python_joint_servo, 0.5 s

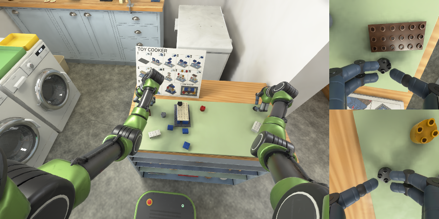R joints 29 40 53 22 -59 145, 693 -516 32, 0 0 -100, -100 -1 0, 18, tips 0 -18 129, 12 17 130, -12 17 130. L joints -11 34 64 -40 -107 -81, 648 175 33, 0 0 -100, -12 99 0, 17, tips 0 18 129, 12 -17 131, -12 -16 131. Torso joints 679. Base. Camera 107 5 793, 56 5 -83, 9 -100 0
right.servo_j([0.502, 0.698, 0.926, 0.383, -1.024, 2.526])
right.gripper.move(0.018)
right.move_thumb(0.000, -0.018, 0.129)
right.move_index(0.012, 0.017, 0.130)
right.move_middle(-0.012, 0.017, 0.130)
left.servo_j([-0.197, 0.590, 1.115, -0.694, -1.876, -1.409])
left.gripper.move(0.017)
left.move_thumb(0.000, 0.018, 0.129)
left.move_index(0.012, -0.017, 0.131)
left.move_middle(-0.012, -0.016, 0.131)
torso.move(0.679)
base.move(0.000, 0.000, 0.000)

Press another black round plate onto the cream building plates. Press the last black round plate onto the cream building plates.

right.servo_j([0.496, 0.717, 0.861, 0.385, -0.987, 2.515])
left.servo_j([-0.190, 0.587, 1.084, -0.684, -1.845, -1.391])
left.move_middle(-0.012, -0.017, 0.131)
